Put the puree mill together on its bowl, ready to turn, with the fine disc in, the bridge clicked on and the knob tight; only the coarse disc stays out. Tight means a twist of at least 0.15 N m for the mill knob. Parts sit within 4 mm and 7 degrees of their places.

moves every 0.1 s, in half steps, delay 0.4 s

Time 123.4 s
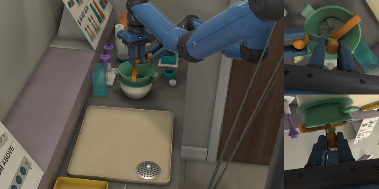C535 R511726626426535442562500421024e602697596 L500727620500600500412500453027e543671553

L500502500500536500500
L500502500500536500500
L500502500500536500500
L500502500501538498500
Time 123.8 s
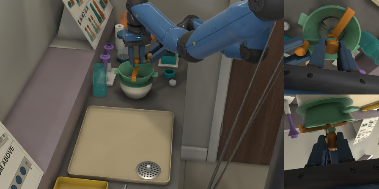C535 R511726626426535442562500421024e602697596 L500727620500600500402500479027e543671553

L500502500501538498500
L500502500500536500500
L502502501500536500500
L502502501500536500500
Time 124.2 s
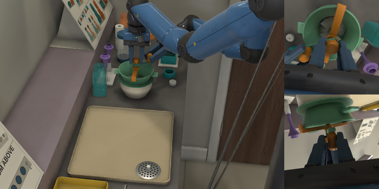C535 R511726626426535442562500421024e602697596 L500727620500600500400500507027e543672553

L500502500500536500500
L500502500500536500500
L500502500500536500500
L500502500500536500500
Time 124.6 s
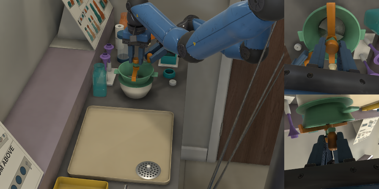C535 R511726626426535442562500421024e602697596 L500727620500600500406500535027e543671553

L500502500500536500500
L500502500500536500500
L500502500500536500500
L500502500500536500500
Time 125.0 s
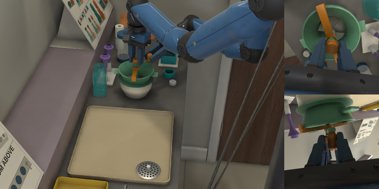C535 R511726626426535442562500421024e602697596 L500727620500600500419500559027e543671553

L500502500500536500500
L500502500500536500500
L500502500500536500500
L500500500500536500500
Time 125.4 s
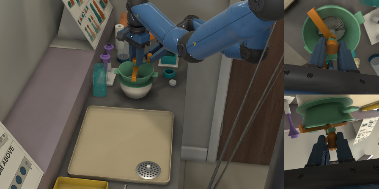C535 R511726626426535442562500421024e602697596 L500727620500600500439500579027e543671553

L500502500500536500500
L500502500500536500500
L500502500500536500500
L500502500500536500500
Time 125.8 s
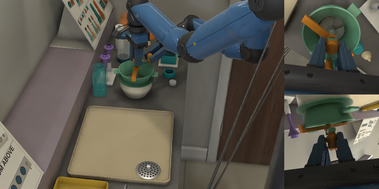C535 R511726626426535442562500421024e602697596 L500727620500600500463500593027e543671553

L500502500500536500500
L500502500500536500500
L500502500500536500500
L500502500500536500500
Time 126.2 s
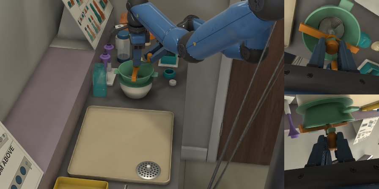C535 R511726626426535442562500421024e602697596 L500727620500600500490500599027e543671553

L500502500500536500500
L500500500500536500500
L500502500500536500500
L500502500500536500500
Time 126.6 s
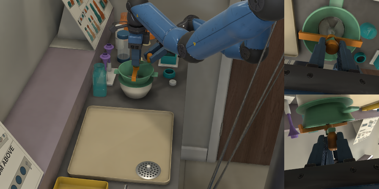C535 R511726626426535442562500421024e602697596 L500727620500600500518500598027e543671553

L500502500500536500500
L500502500500536500500
L500502500500528500500
hold
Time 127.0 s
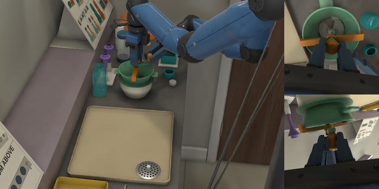C535 R511726626426535442562500421024e602697596 L500727620500600500544500590027e543672553

hold
L500502500500500500500
hold
hold
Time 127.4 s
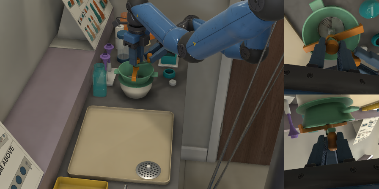C535 R511726626426535442562500421024e602697596 L500727620500600500566500575027e543671553

L500502500500500500515
L500500500500500500509
hold
hold
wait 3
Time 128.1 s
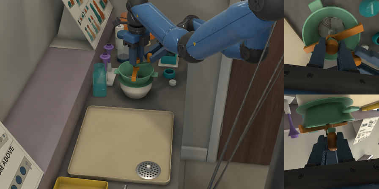C535 R511726626426535442562500421024e602697596 L500727620500600500567500574030e543672553

hold
L500498500500476500500
L500498500500436500500
L500500500500408500500
L500500500500400500500
L500500500500400500500
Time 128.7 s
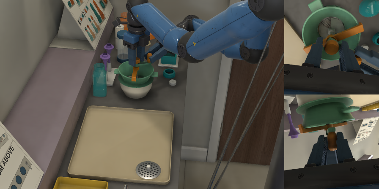C535 R511726626426535442562500421024e602697596 L500727620500600500567500574036e543672553

L502498501500398500500
L502500499500398500500
L501500498500400500500
L500500500500400500500
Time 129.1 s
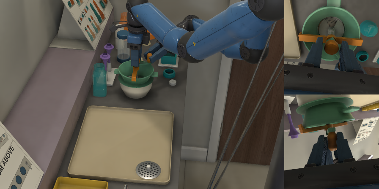C535 R511726626426535442562500421024e602697596 L500727620500600500511500599036e543672553

L500500500498400499500
L501500498498400499500
L500500500500400500500
L500500500500398500500
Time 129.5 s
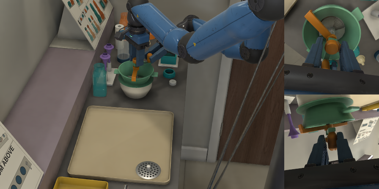C535 R511726626426535442562500421024e602697596 L500727620500600501438500579036e543672552

L500498500500398500500
L500498500500400500500
L500500500500400500500
L500500500500400500500
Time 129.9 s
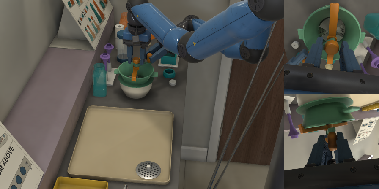C535 R511726626426535442562500421024e602697596 L500727620500600500401500513036e543672553

L500500500500400500500
L500500500500422500500
L500500500500462500500
hold
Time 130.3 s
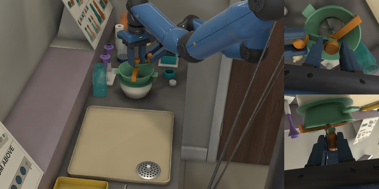C535 R511726626426535442562500421024e602697596 L500727620500600500420500440036e543671553

hold
L500498500500502500494
hold
L500500500
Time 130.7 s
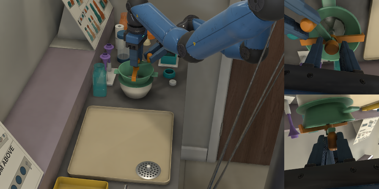C535 R511726626426535442562500421024e602697596 L500727620500600500464500407036e543671553

hold
L500500500500500500494
L500500500500500500494
L500500500500500500494
hold
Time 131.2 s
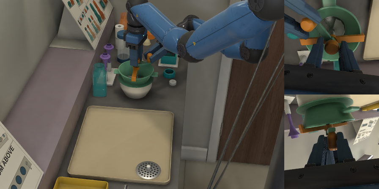C535 R511726626426535442562500421024e602697596 L500727620500600500464500407030e543671553

L500500500500500500494
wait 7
L500500500500506500500
L500502500500518500500
L500502500500526500500
L501502498500528500500
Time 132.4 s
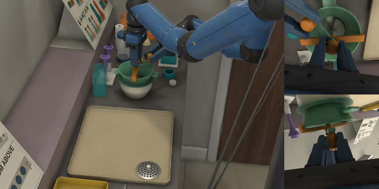C535 R511726626426535442562500421024e602697596 L500727620500600500464500407027e543671553

L501502498500528500500
L500504500500528500500
L500502500500528500500
L500502500500528500500
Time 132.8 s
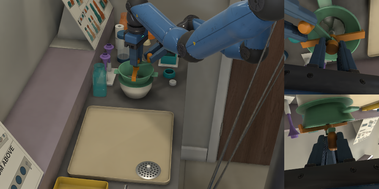C535 R511726626426535442562500421024e602697596 L500727620500600500451500413027e543671553

L500502500500530500500
L500502500500528500500
L501502498500528500500
L501502498500528500500
